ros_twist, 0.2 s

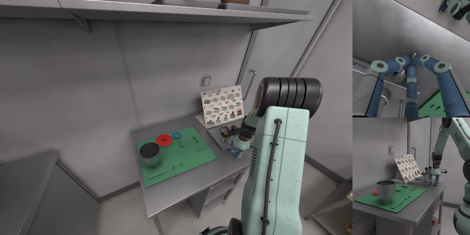R 263 -390 27, 0 0 -100, 18 98 0, 7, tips 0 -11 148, 9 6 147, -9 7 147. Base. Camera 48 167 665, 70 -39 -60, -49 -87 0

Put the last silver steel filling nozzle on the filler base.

twist: {linear: {x: 0.012, y: -0.001, z: 0.004}, angular: {x: 0.00, y: 0.00, z: 0.00}}
gripper: {position: 0.000}
thumb: {thumb_x: 0.000, thumb_y: 0.000, thumb_z: 0.000}
index: {index_x: 0.000, index_y: 0.000, index_z: 0.000}
middle: {middle_x: 0.000, middle_y: 0.000, middle_z: 0.000}
cmd_vel: {linear: {x: 0.000, y: 0.000}, angular: {z: 0.00}}
